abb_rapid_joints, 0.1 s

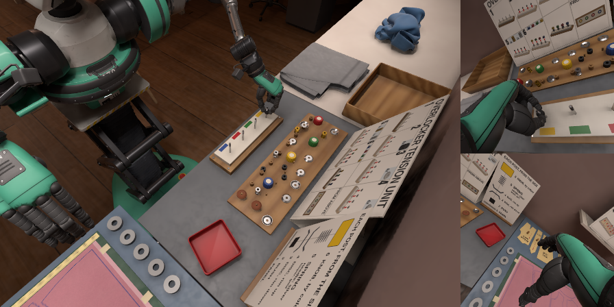R joints 88 75 -47 123 -101 93 -137, 452 -281 1122, 0 0 -100, 100 0 0, 96, tips 15 -12 123, 21 106 124, 4 106 125, -13 107 122, -28 104 102. L joints 13 86 -19 128 45 -61 72, 460 330 875, 4 -10 -99, -94 -34 0, 4, tips 15 -33 124, 16 -58 125, 7 -45 63, -10 -43 56, -22 -42 50. Torso joints 230. Base. Camera 793 -237 1525, -39 43 -81, 76 65 -3
T_ROB_R: MoveAbsJ [88.3,75.3,-47.2,122.9,-100.6,93.2,-137.0], vmax, fine, tool0;
T_ROB_R: g_MoveTo 96.0;
T_ROB_R: Set_thumb [15.0,-12.0,123.1];
T_ROB_R: Set_index [21.1,105.7,124.2];
T_ROB_R: Set_middle [4.0,106.2,125.3];
T_ROB_R: Set_ring [-12.5,106.7,121.6];
T_ROB_R: Set_little [-28.1,104.4,102.2];
T_ROB_L: MoveAbsJ [13.3,86.0,-18.8,127.8,45.4,-60.8,72.5], vmax, fine, tool0;
T_ROB_L: g_MoveTo 3.8;
T_ROB_L: Set_thumb [15.2,-32.8,124.1];
T_ROB_L: Set_index [16.2,-57.8,125.4];
T_ROB_L: Set_middle [6.5,-45.3,62.9];
T_ROB_L: Set_ring [-10.0,-43.0,55.7];
T_ROB_L: Set_little [-21.9,-41.8,50.5];
Set_torso [229.8];
Set_base [0.0,0.0,0.0];

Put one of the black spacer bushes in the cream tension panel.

T_ROB_R: Set_thumb [14.9,-11.9,123.1];
T_ROB_L: MoveAbsJ [13.0,85.1,-19.3,127.5,44.2,-60.6,72.5], vmax, fine, tool0;
T_ROB_L: g_MoveTo 0.0;
T_ROB_L: Set_thumb [16.2,-42.7,121.3];
T_ROB_L: Set_index [17.0,-49.7,123.0];
T_ROB_L: Set_middle [6.5,-45.4,62.9];
T_ROB_L: Set_ring [-10.2,-43.2,55.6];
T_ROB_L: Set_little [-21.0,-41.0,50.9];
Set_base [0.0,0.1,0.0];
